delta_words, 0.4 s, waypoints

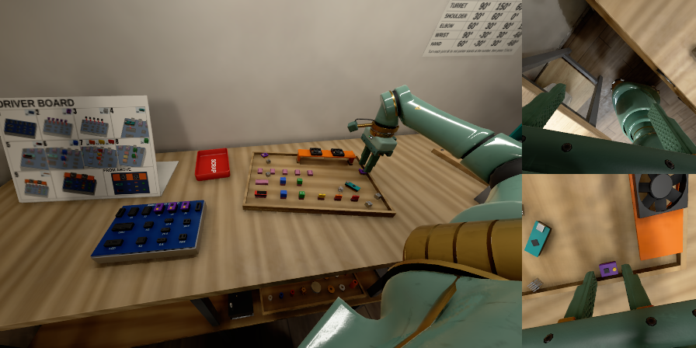R 364 365 484, -1 100 0, 6 0 100, 34. L -490 176 -37, 0 100 0, 79 0 61, 110. Base. Head -38 40. Camera 413, 0 64 77, 100 0 0

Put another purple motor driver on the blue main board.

R down 18 cw 1 L right 0 B500500500
